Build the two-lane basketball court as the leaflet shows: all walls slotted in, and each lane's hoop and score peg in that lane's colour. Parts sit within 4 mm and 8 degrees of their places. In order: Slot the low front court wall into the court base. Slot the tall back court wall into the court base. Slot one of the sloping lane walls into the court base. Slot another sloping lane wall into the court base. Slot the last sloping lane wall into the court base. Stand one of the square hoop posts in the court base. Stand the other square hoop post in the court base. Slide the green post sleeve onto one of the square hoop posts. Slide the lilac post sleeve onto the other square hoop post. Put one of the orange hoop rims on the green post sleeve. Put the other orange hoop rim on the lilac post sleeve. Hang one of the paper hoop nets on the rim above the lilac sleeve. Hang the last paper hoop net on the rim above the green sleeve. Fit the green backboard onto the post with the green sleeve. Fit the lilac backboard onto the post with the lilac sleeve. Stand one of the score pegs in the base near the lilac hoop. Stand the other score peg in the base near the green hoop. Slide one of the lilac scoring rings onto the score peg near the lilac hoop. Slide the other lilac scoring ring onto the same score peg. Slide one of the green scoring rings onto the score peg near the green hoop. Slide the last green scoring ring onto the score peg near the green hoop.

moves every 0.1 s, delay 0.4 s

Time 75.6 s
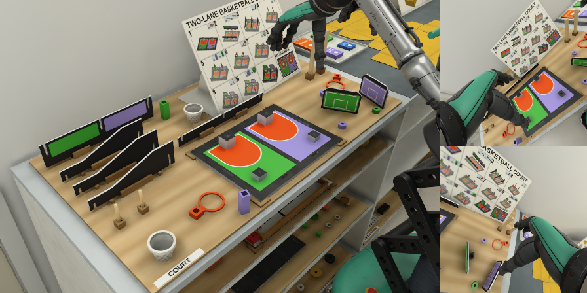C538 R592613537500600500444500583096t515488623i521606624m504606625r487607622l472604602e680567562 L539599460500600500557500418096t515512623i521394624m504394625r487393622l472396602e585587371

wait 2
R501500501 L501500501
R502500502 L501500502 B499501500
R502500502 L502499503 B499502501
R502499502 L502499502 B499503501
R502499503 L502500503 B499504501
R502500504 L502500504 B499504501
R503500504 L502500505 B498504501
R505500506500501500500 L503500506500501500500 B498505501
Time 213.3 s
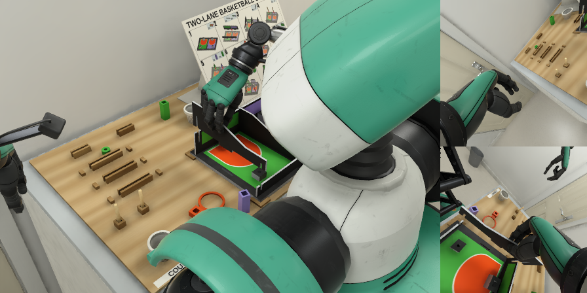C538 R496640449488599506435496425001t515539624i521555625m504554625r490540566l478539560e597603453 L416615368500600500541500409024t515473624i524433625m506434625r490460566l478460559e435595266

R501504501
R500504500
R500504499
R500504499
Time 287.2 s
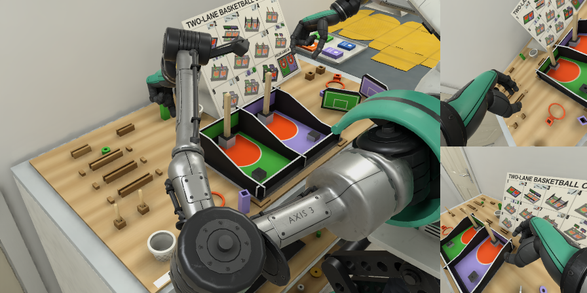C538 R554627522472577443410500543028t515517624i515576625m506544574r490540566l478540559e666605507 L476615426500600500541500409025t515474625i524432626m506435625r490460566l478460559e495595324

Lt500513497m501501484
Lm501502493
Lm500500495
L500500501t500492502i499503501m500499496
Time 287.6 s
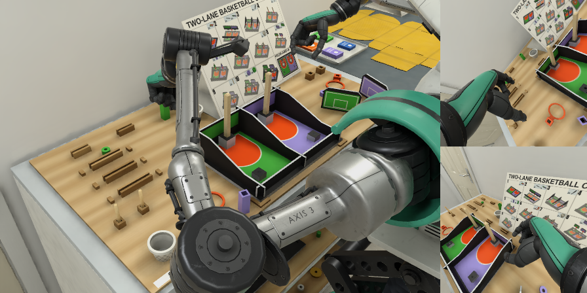C538 R554627522472577443410500543028t515517624i515576625m506544574r490540566l478540559e666605507 L476615426500600500541500409068t515509624i517395624m506456582r490460566l478460559e495595324

L497504508501499499500t500488502i499508502
L494508517502498497500t500488501i500511502
R500500500 L491512527502497496500t500489500i500512501
L489515534503496495500t500491500i500511500
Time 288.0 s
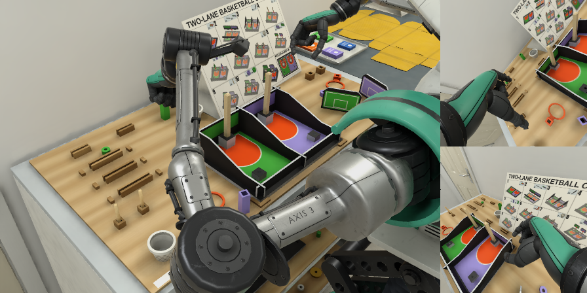C538 R554627522472577443410500543028t515517624i515576625m506544574r490540566l478540559e666605507 L475616426500600501541500409067t515508624i515396624m506456575r490460566l478460559e495595324

L488517537504496495500t500489500i500509500
L487517536504496495500t500488500i500509500
L487516536504496495500t500490500i500510500
L487516536504496495500t500492500i500510500
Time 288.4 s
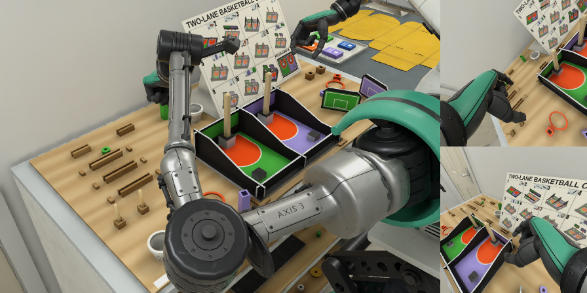C538 R554627522472577443410500544028t515517624i515576625m506544574r490540566l478540559e666605507 L472620437506600504545501411047t515496625i515410626m506456574r490460566l478460559e490599333

L487517536504495496500t500499500i500504500e495509530
L488517536504495496500t500498500i500504500e496508530
L488516536504496495500t500499499i500505499e497509531
L488518536504496495500t501493498i501511498m500500498r500500498l501500499e499510532
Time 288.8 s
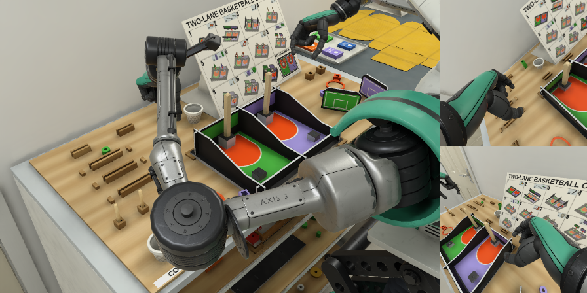C538 R554627522472577443410500544028t515517624i515576625m506544574r490540566l478540559e666605507 L466628454515598510551501414027t515482625i515423626m506456574r490460566l478460559e486605346

L487516537504495496500t500499500i500502500m500500501r499500500l501500500
L488516536504495496500i500497500m500500501
L488517536504495495500r500500501
L488516536504496495500
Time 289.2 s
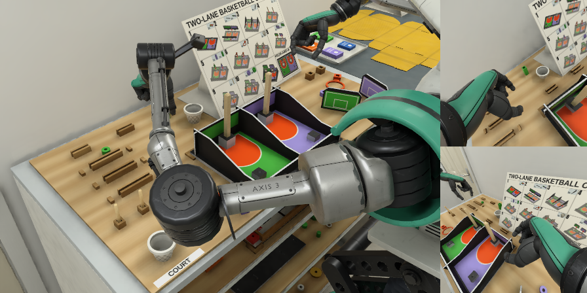C538 R554627522472577443410500543028t515517624i515576625m506544574r490540566l478540559e666605507 L461635468521597515555501417022t515480624i515429625m506456574r490460566l479461559e484609360

L487517536504496495500
L486516537504495496500
L486516537504495496500
L488515536504495496500
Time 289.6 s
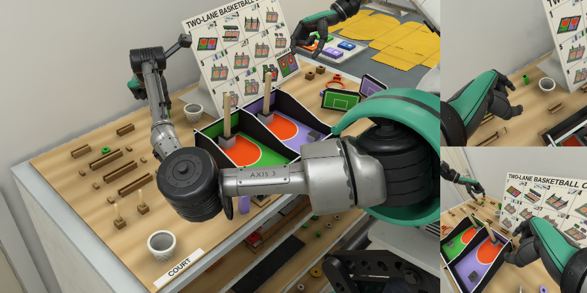C538 R554627522472577443410500543028t515517624i515576625m506544574r490540566l478540559e666604507 L456642484527594521561500420025t515481625i515426625m506456574r490460566l479461559e486612375

L490513528504496497500
L493508519503497498500
L496504509
L498500503
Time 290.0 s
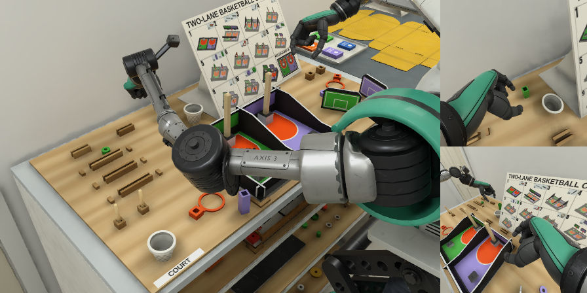C538 R554627522472577443410500544028t515517624i515576625m506544574r490540566l478540559e666604507 L451650501533590528566499425025t515481625i515426625m506456574r490460566l479461559e492613393

hold
hold
L500500500
hold
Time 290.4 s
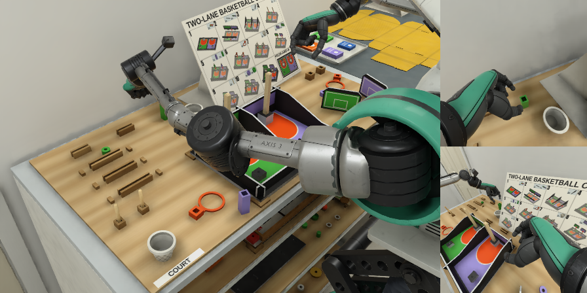C538 R554627522472577443410500543028t515517624i515576625m506544574r490540566l478540559e666604507 L449652505534589530567500426025t515481625i515426625m506456574r490460566l479461559e495612401

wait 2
L501502500
L503506501
L505510503
L506512504
L506513504
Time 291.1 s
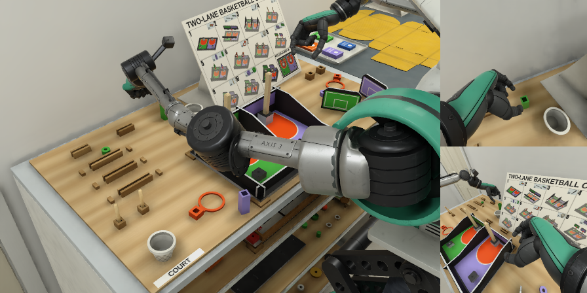C538 R554627522472577443410500543028t515517624i515576625m506544574r490540566l478540559e666604507 L449652505534589531567500426025t515481625i515426625m506456574r490460566l479461559e495612401

L506512503
L505509502500501500500
L503506502
L502503501
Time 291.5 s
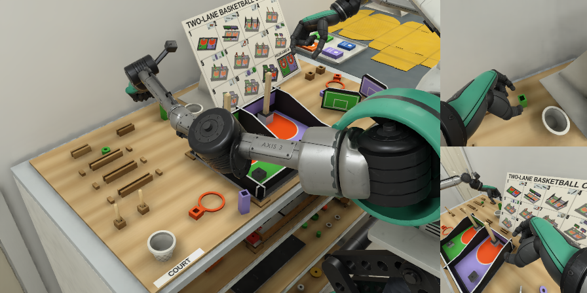C538 R554627522472577443410500543028t515517624i515576625m506544574r490540566l478540559e666604507 L451657506534589531567500426025t515481625i515426625m506456574r490460566l479461559e497614402

hold
hold
hold
hold
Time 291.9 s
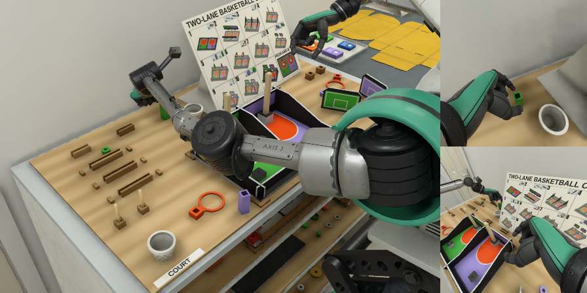C538 R554627522472577443410500543028t515517624i515576625m506544574r490540566l478540559e666604507 L453660507534589530567500425025t515481625i515426625m506456574r490460566l479461559e497615402

Lt500493500i500504501
hold
Lt500494500i500505500
Lt500495500i500507500
Lt500495500i500507500
Lt500495500i500506500
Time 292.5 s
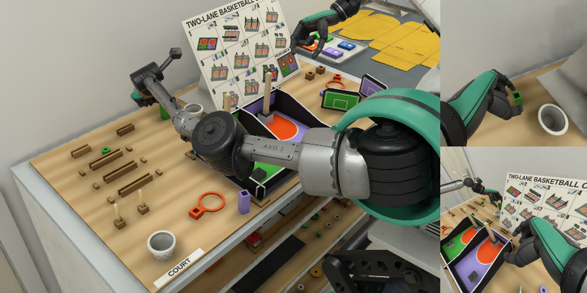C538 R554627522472577443410500543028t515517624i515576625m506544574r490540566l478540559e666604507 L453660507534589530567500425019t515476625i515428626m506456574r490460566l479461559e497615402

Lt500495500i500507500
Lt500495500i500507500
Lt500498499i500503499
L500500500t500494497i501507497m500500498r500500499l500500499
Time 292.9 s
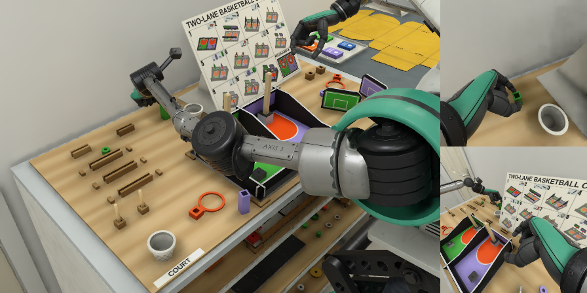C538 R554627522472577443410500543028t515517624i515576625m506544574r490540566l478540559e666604507 L453660507534589530567500425009t515470625i516435626m506456574r490460566l479461559e497615402

Lt501490496i502509496m500500497r500500497l500500497
hold
Lt501490498i501508498m500500497r500500497
Lt501491498m500500497r500500497l501499498
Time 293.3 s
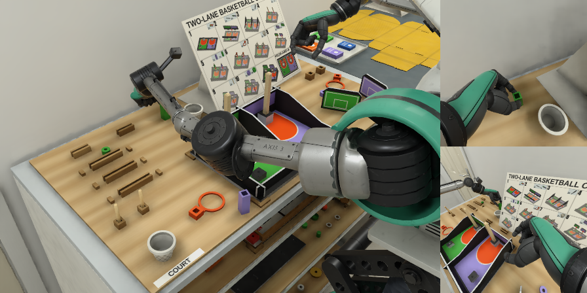C538 R554627522472577443410500543028t515517624i515576625m506544574r490540566l478540559e666604507 L453660507534589530567500425007t515470625i515438626m506456574r490460566l479461559e497615402

Lm500500497l501499498
Lm500500497r500500497l500499498
hold
L500498500m500500497r500499497l500500498
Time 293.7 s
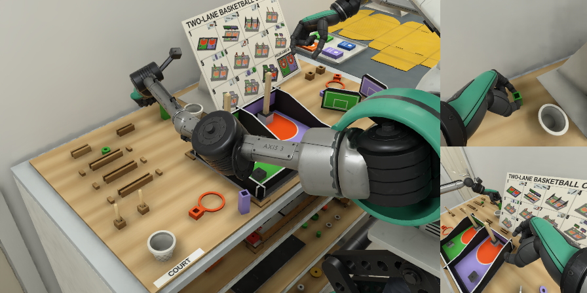C538 R554627522472577443410500543028t515517624i515576625m506544574r490540566l478540559e666604507 L453660507534589530567500425006t515468624i516438626m506456570r490460562l479460556e497615402

L500495500
L500491500m500500497r500499498l500499498
L500487499
L502481497t500492498m500499497r499499498l500499498
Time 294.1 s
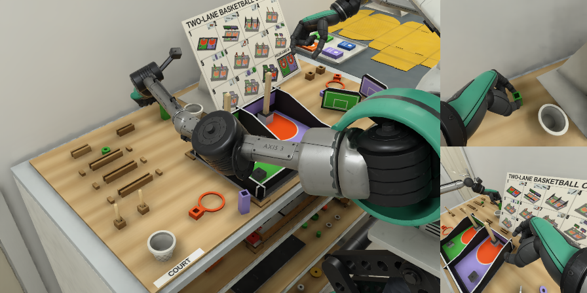C538 R554627522472577443410500543028t515517624i515576625m506544574r490540566l478540559e666604507 L453660507534589530567500425006t515468624i515438626m506456567r490459559l479459554e497615402

L504474495e489493487
L506469493e487491483
L507466490
L509465489
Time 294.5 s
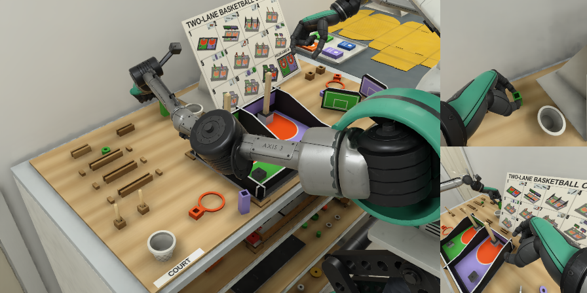C538 R554627522472577443410500543028t515517624i515576625m506544574r490540566l478540559e666604507 L453653507534589530567500426006t515468624i515438626m506455563r490458557l478458551e496614401

L511465488500499500500
L514467487
L517469485
L520473483
